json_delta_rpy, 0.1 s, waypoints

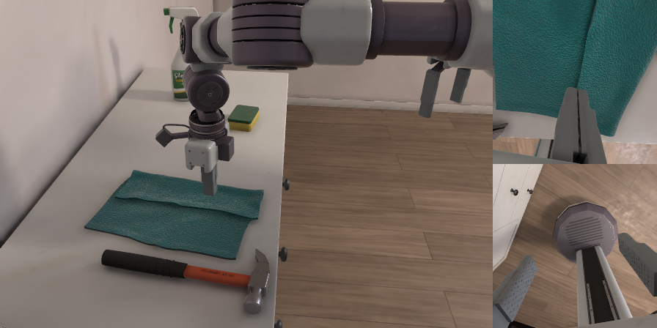R 309 14 1011, 0 0 -100, 0 -100 0, 104. L 506 446 868, 0 0 -100, 56 -83 0, 0. Camera -102 860 1394, 65 -54 -53, -64 -77 1

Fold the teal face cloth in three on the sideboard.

{"right": {"position": {"x": 0.2, "y": -0.1, "z": -0.1}, "rotation": {"roll": 0.1, "pitch": -0.1, "yaw": 0.0}}, "left": {"position": {"x": -2.6, "y": 43.9, "z": 1.0}, "rotation": {"roll": 0.3, "pitch": -0.2, "yaw": 0.4}, "grip": 0.13}}
